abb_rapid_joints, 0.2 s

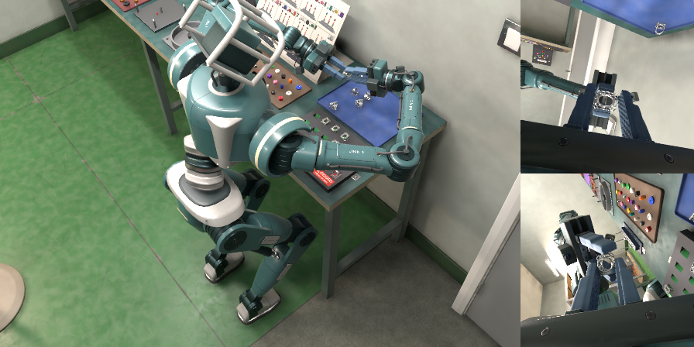R joints 80 47 -79 88 -21 71 8, 444 -74 194, -34 92 -22, 7 -21 -98, 20. L joints 90 43 -91 121 -113 19 24, 436 -49 186, 31 -89 -32, 94 33 0, 30. Torso joints 265. Base. Camera -522 -972 1343, 34 52 -78, 79 -61 -7
T_ROB_R: MoveAbsJ [80.1,47.3,-79.4,88.4,-21.1,71.0,8.2], vmax, fine, tool0;
T_ROB_R: g_MoveTo 20.3;
T_ROB_L: MoveAbsJ [89.9,43.1,-91.3,121.3,-113.2,19.3,24.0], vmax, fine, tool0;
T_ROB_L: g_MoveTo 29.9;
Set_torso [265.0];
Set_base [0.0,0.0,0.0];

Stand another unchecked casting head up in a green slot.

T_ROB_R: MoveAbsJ [80.0,47.3,-79.4,88.5,-21.1,71.0,8.2], vmax, fine, tool0;
T_ROB_R: g_MoveTo 15.4;
T_ROB_L: MoveAbsJ [91.0,43.1,-92.6,121.4,-114.1,18.5,25.2], vmax, fine, tool0;
T_ROB_L: g_MoveTo 21.8;
Set_base [-0.2,-0.2,0.0];
